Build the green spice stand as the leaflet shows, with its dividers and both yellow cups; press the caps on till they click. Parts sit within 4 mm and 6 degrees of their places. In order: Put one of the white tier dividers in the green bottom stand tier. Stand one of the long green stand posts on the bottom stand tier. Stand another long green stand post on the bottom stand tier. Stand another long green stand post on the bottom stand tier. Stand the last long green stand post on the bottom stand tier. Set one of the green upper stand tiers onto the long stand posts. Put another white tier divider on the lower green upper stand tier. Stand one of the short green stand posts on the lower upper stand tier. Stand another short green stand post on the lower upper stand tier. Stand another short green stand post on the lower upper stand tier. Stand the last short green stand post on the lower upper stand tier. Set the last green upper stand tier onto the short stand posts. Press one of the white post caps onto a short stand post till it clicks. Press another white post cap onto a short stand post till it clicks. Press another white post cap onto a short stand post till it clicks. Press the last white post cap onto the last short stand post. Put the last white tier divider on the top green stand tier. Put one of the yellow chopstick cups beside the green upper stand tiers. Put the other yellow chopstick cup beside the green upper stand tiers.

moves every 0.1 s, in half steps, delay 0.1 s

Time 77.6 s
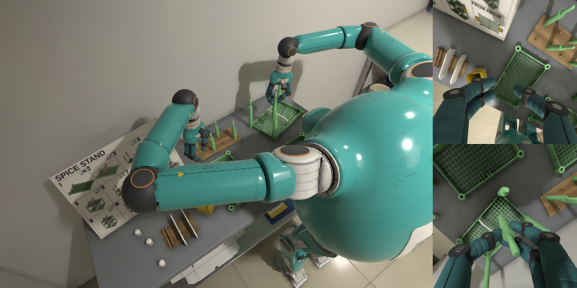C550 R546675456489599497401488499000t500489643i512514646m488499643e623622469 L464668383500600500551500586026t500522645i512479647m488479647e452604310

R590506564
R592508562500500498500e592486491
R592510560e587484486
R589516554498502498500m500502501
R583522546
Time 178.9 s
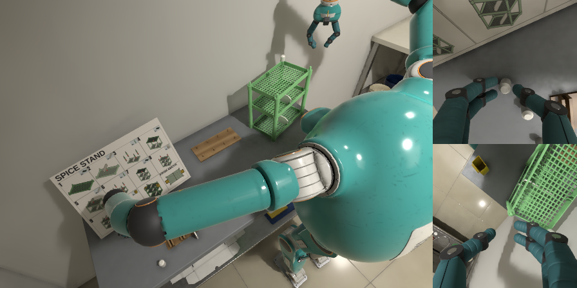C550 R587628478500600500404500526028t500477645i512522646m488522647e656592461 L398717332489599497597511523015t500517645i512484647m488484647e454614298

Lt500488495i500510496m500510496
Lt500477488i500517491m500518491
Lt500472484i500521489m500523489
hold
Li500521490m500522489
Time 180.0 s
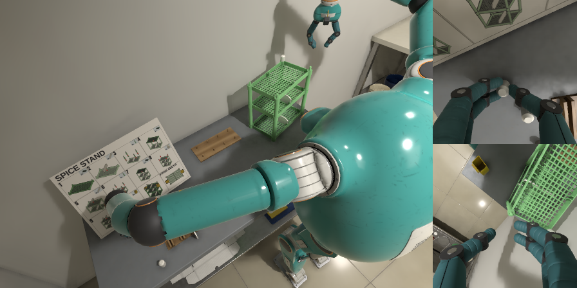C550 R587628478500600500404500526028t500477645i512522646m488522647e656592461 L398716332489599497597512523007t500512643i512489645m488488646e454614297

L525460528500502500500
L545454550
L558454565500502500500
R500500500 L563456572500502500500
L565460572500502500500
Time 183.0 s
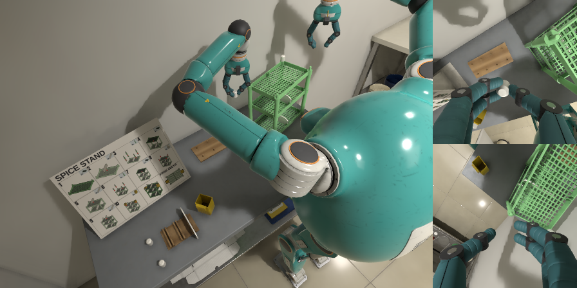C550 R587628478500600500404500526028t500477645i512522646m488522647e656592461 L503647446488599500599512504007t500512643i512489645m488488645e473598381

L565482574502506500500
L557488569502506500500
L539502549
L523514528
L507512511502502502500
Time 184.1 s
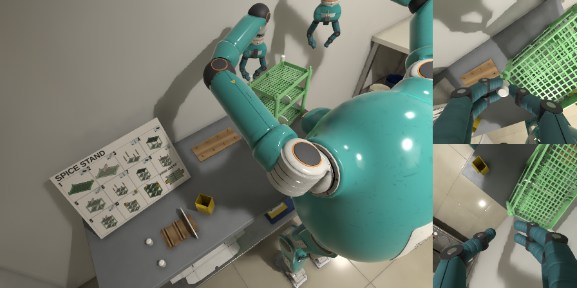C550 R587628478500600500404500526028t500477645i512522646m488522647e656592461 L517646461487599502599513499007t500512643i512489645m488488645e490598394

L497508508498500498500
L499508508
L500510504
L500510502
L500510500
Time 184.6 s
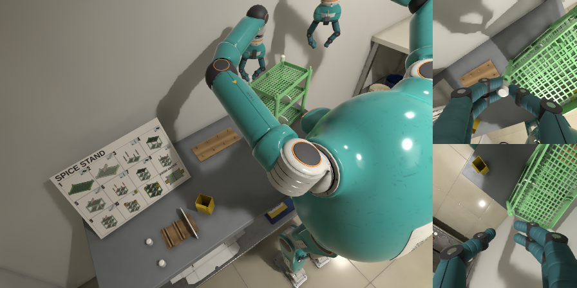C550 R587628478500600500404500526028t500477645i512522646m488522647e656592461 L516648463488599501599512499007t500512643i512489645m488488645e491600395

L500512500
L500512500
L500512500
L500512500
L500510500
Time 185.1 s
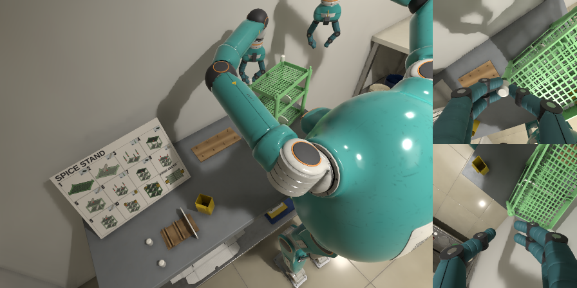C550 R587628478500600500404500526028t500477645i512522646m488522647e656592461 L516652463488599501599512499007t500512643i512489645m488488645e491601395

L500510500
L500512500
L500510500
L500508500
hold
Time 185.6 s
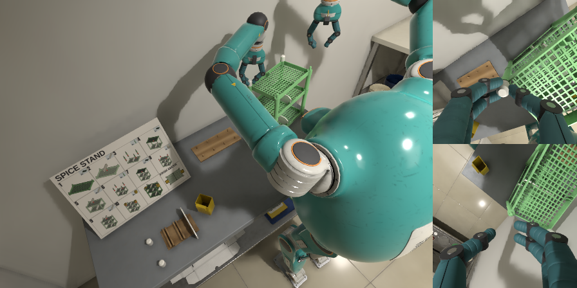C550 R587628478500600500404500526028t500477645i512522646m488522647e656592461 L516653463488599501599512499006t500512643i512489645m488488645e490602395

L500504500
L500502500
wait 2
L500500500t500482492i500515494m500517493
Lt500495498i500504498m500505498
Lt500501500i500499500m500499500
Lt500502500i500498500m500498500
L500498500t500503500i500497500m500497500
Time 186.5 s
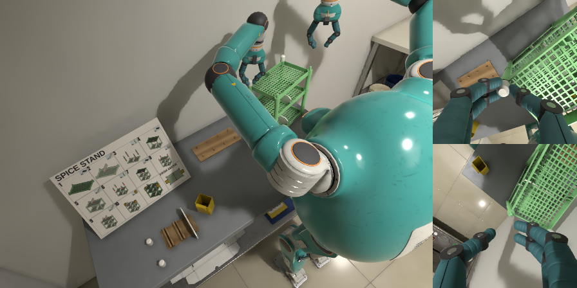C550 R587628478500600500404500526028t500477645i512522646m488522647e656592461 L516653463488599501599512499010t500514644i512487646m488486646e490602395

L500496500t500499500i500501500m500501500
Lt500505500i500494500m500495500
Lt500506500i500492500m500493500
L500498500t500507501i500492500m500492500
Lt500504501m500496500
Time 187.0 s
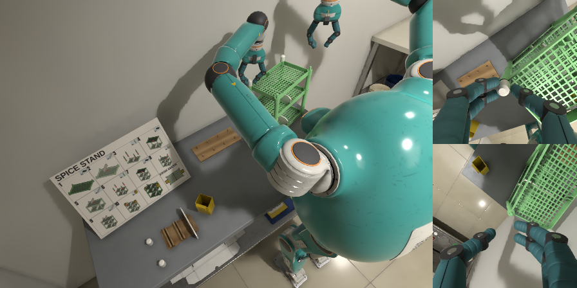C550 R587628478500600500404500526028t500477645i512522646m488522647e656592461 L516653463488599501599512499022t500520644i512481646m488481646e490602395

Li500499501m500499501
hold
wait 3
L500486500
L500470496500498498500t500505501i500496500m500496500
L494454476500492498500
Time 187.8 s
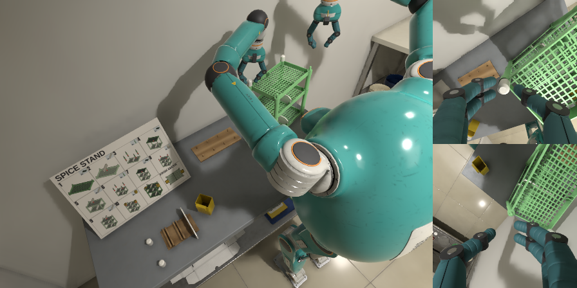C550 R587628478500600500404500526028t500477645i512522646m488522647e656592461 L516649463489599501599511500028t500523645i512478647m488478647e491600395

L485454451500484500500t500504500
L473474426500476500500
L461500409500470498500
L449520408500468496500
L443528411498466498500
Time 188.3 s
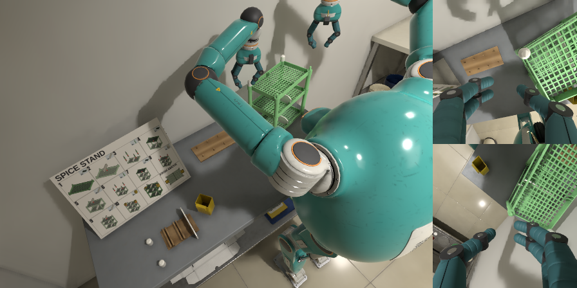C550 R587628478500600500404500526028t500477645i512522646m488522647e656592461 L508645443490600500597510523036t500527645i512474647m488474647e473598381

L440532415498468498500
L438534417498468498500
L436536422498470498500
L433536424498472498500
L433534424498474498500
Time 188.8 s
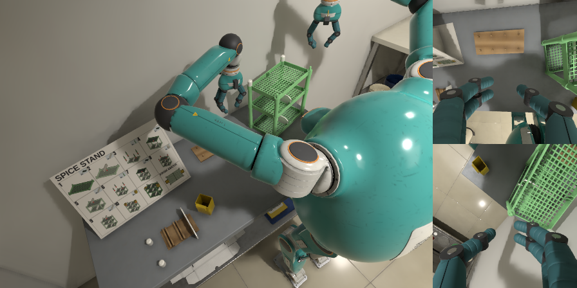C550 R587628478500600500404500526028t500477645i512522646m488522647e656592461 L490654420492600496586509550036t500527645i512474647m488474647e457602358

L433534426498474500500
L431534426498474500500
L431534424498476500500e481500405
L431532424498478500500
L431530424500478500500
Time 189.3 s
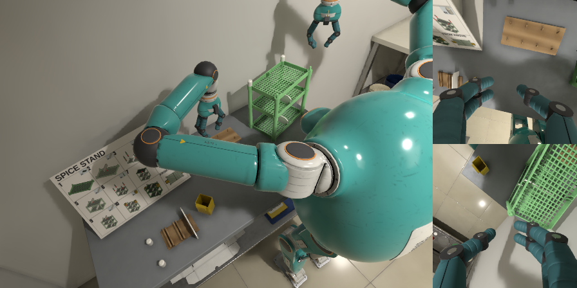C550 R587628478500600500404499526028t500477645i512522646m488522647e656592461 L471663400494600494572509569036t500527645i512474647m488474647e450603332

L431532426500478500500
L431532424498480500500
L433530424498480500500
L433530424498480500500
L432530422498482500500
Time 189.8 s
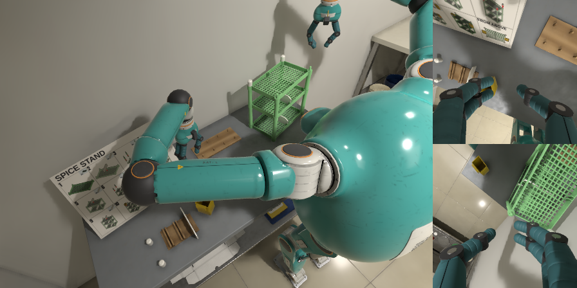C550 R587628478500600500404500526028t500477645i512522646m488522647e656592461 L454671381495600492559509580036t500527645i512474647m488474647e451603313

L434530422500482500500
L436530422500484502500
L434530420498484502500
L436530422498484500500
L438532421500484500500
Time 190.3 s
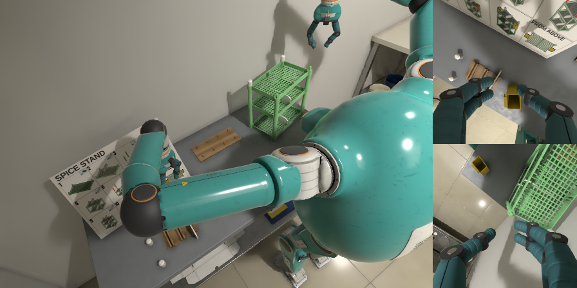C550 R587628478500600500404500526028t500477645i512522646m488522647e656592461 L434680357497599490544510589036t500527645i512474647m488474647e457599295

L440534419500486502500
L440536419498488502500
L442540421498488500500
L445546423500488500500
L451554430500490502500
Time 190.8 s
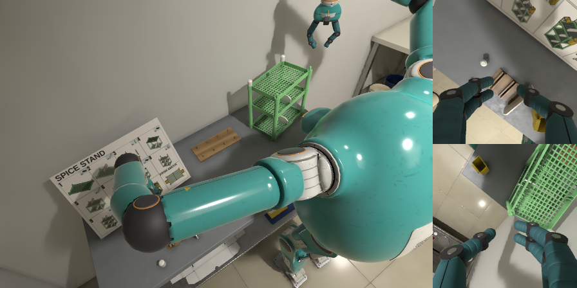C550 R587628478500600500404500526028t500477645i512522646m488522647e656592461 L418691335498599489532511594036t500527645i512474647m488474647e460598289

L463558443500492502500
L477550464
L488536483498498502500
L498518496
hold
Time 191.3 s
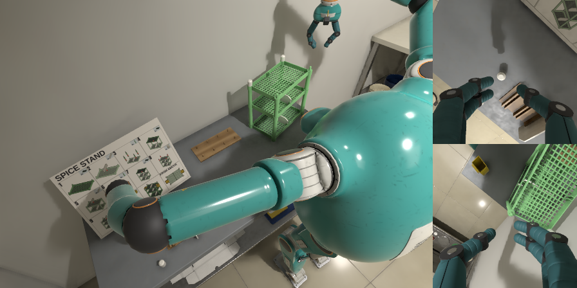C550 R587628478500600500404500526028t500477645i512522646m488522647e656592461 L412703326497599489528512595036t500527645i512474647m488474647e458602291

L502500500500500500500
L500500500
L500502498
L498514496
L497528490
L495546488502500500500
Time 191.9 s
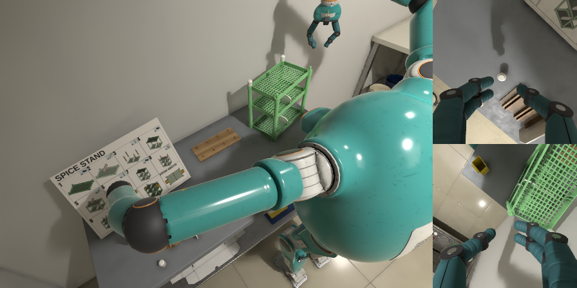C550 R587628478500600500404500526028t500477645i512522646m488522647e656592461 L411705325497599489528512595036t500527645i512474647m488474647e458603291

L495556488t500496500i500505500m500505500e487520515
L497550492t500488500i500512500m500513500
L498534498i500512500
L500518500t500488500i500511499m500511499
Lt500495500
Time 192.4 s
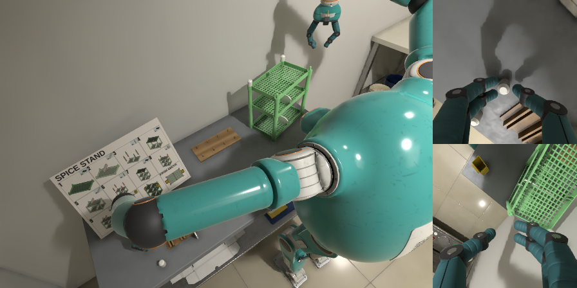C550 R587628478500600500404500526028t500477645i512522646m488522647e656592461 L411717323498599489528511595015t500517645i512485647m488485647e455608295

Lt500497499i500503499
Lt500487494i500510496m500512495
Lt500477487i500517492m500519491
Lt500474485i500520490m500522489
Lt500474485i500520491m500523489
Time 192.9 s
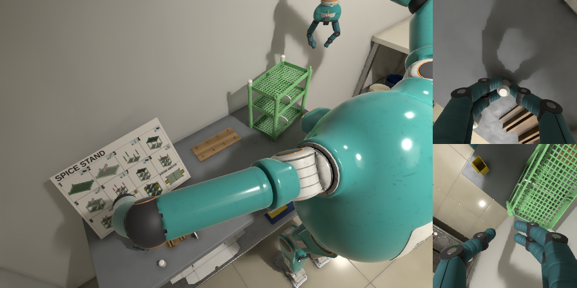C550 R587628478500600500404500526028t500477645i512522646m488522647e656592461 L411717323497599489528511595008t500513644i512489645m488487646e455608295

Lt500475486i500519491
Lt500480490i500515493m500519492
Lt500481491i500514494m500518492
L500498500
L502486502
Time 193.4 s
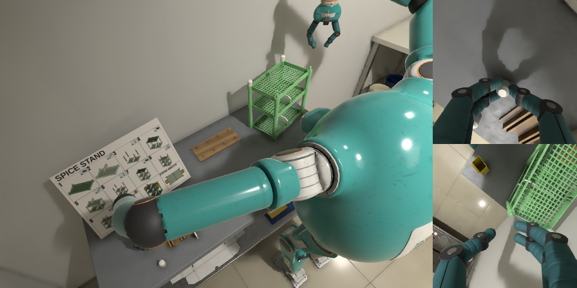C550 R587628478500600500404500526028t500477645i512522646m488522647e656592461 L411717323497599489528511595007t500513644i512490645m488487646e455608295

L505470508
L520452524
L538440541
L549438554
L558442563t500479489i500515493m500519492
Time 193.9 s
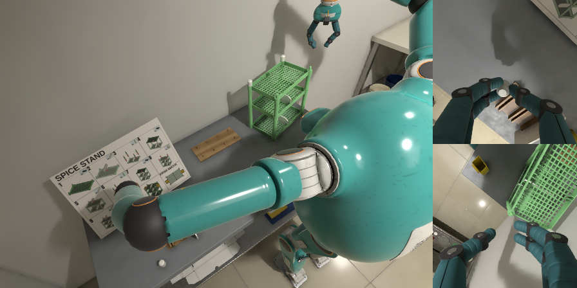C550 R587628478500600500404500526028t500477645i512522646m488522647e656592461 L418704332497599490528511595007t500513644i512490645m488487646e459601291

L562446566t500476488i500517492m500521491
L565450568t500474485i500520490m500523489
L569452568t500473484i500521490m500524488
L569454568t500476486i500519491m500522489
L569456568t500474485i500520490m500525488
